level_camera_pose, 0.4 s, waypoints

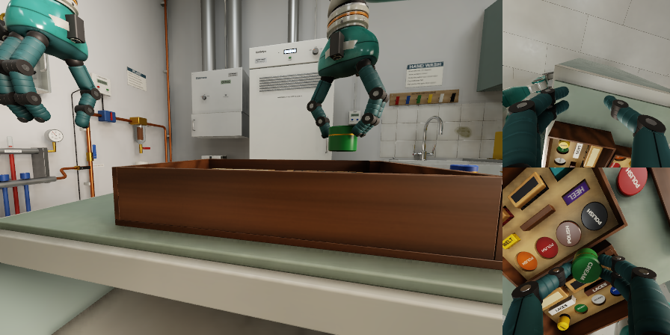R 154 -38 327, 0 100 0, 70 0 -71, 36, tips 0 -28 145, 12 25 146, -12 25 146. L -282 -54 289, 0 100 0, 5 0 100, 51, tips 0 35 146, 12 -33 147, -12 -33 147. Base. Camera 943, 0 9 100, 100 0 0
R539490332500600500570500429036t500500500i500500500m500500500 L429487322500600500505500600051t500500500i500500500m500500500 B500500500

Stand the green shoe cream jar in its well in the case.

R513490312500600499594499466022t500511497i500492498m500491498 L430487322500600500505500600052
